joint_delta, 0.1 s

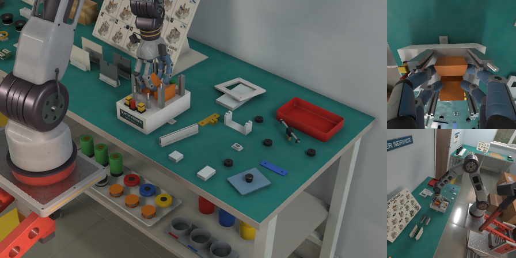R joints -9 28 119 -10 35 18, 767 45 100, 0 -11 -99, 100 -2 0, 52, tips 18 -35 147, 18 34 146, -18 26 146, -18 -26 146. Torso joints 355. Base. Camera -389 -1053 1100, 62 51 -59, 64 -76 2

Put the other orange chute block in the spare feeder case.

R500501500500499500485t500504500i500495500m500501500r500499500 B500500500
